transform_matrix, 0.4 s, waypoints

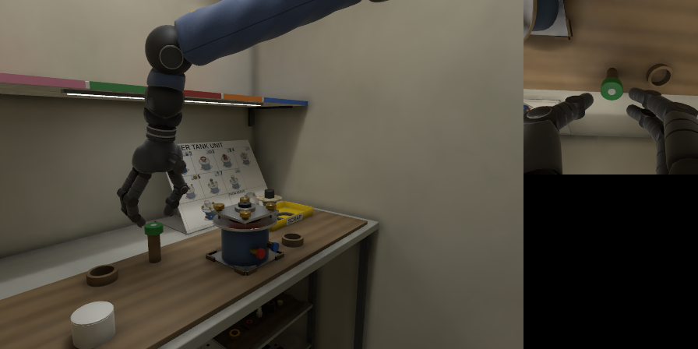R 1020 -39 134, 27 0 -96, 1 100 0, 54, tips 0 -39 177, 15 37 178, -15 38 178. Base. Camera 369 310 344, 66 -73 -17, -74 -67 1
matrix: -0.964 0.013 0.266 1.020 0.014 1.000 0.001 -0.039 -0.266 0.005 -0.964 0.134; gripper: 0.054; thumb: 0.000 -0.039 0.177; index: 0.015 0.037 0.178; middle: -0.015 0.038 0.178
base: 0.000 0.000 0.000

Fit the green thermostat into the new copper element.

matrix: -0.966 0.004 0.259 1.018 0.004 1.000 -0.001 -0.040 -0.259 0.000 -0.966 0.101; gripper: 0.055
